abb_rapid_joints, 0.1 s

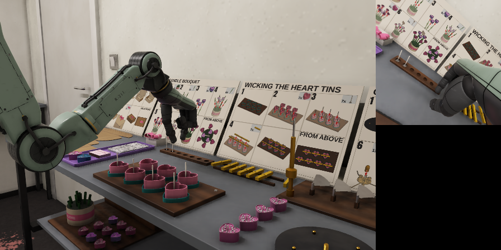R joints 2 14 113 1 -87 -2, 646 0 105, 6 0 -100, 100 0 6, 8, tips 20 37 149, 21 76 150, 8 52 89, -13 48 79. Torso joints 670. Base. Camera -26 -736 329, 68 71 -19, 72 -70 0
MoveAbsJ [2.4,14.2,113.3,1.4,-87.2,-2.1], vmax, fine, tool0;
g_MoveTo 8.0;
Set_thumb [19.9,36.9,148.8];
Set_index [20.8,75.8,150.3];
Set_middle [8.3,52.2,89.2];
Set_ring [-13.3,48.4,79.5];
Set_torso [669.9];
Set_base [0.0,0.0,0.0];

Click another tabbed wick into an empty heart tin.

MoveAbsJ [-1.4,16.7,109.4,-0.9,-85.5,1.0], vmax, fine, tool0;
g_MoveTo 8.6;
Set_thumb [19.9,36.8,148.8];
Set_index [20.8,75.7,150.3];
Set_middle [8.3,52.1,89.2];
Set_ring [-13.3,48.4,79.4];
Set_base [-0.1,0.0,0.0];
